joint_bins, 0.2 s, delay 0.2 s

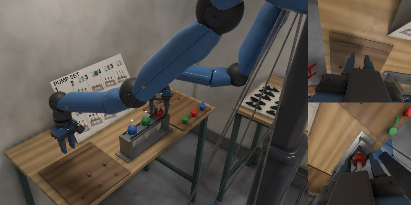R joints -31 9 88 0 -97 73, 429 -5 932, -1 -1 -100, -66 -75 1, 58. L joints 20 32 44 0 -76 -20, 573 394 887, 0 0 -100, 0 -100 0, 30. Torso joints 845. Base. Camera -261 859 1710, 53 -64 -55, -76 -65 2

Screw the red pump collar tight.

128 128 128 128 129 81 157 128 128 128 128 128 128 80 128 128 128 128
